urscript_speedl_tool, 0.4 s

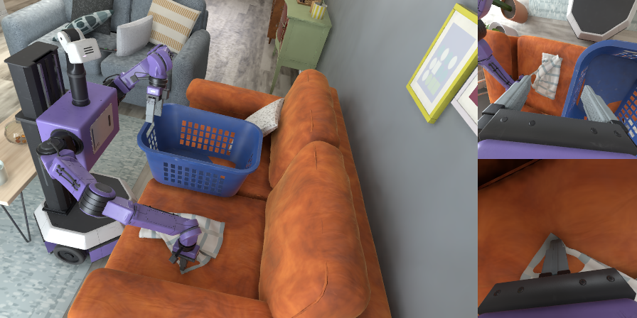R -10 1181 650, -2 99 -15, -96 2 29, 0. L -205 736 1031, -4 95 -31, 12 31 94, 94. Camera 1202, 12 65 75, 98 -18 0

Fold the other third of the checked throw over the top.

speedl(in_tool([0.000, -0.010, -0.028, -0.08, 0.02, 0.01]), a=5) # right
rq_move(252) # right
speedl(in_tool([0.000, 0.000, 0.000, 0.00, 0.00, 0.00]), a=5) # left
rq_move(0) # left
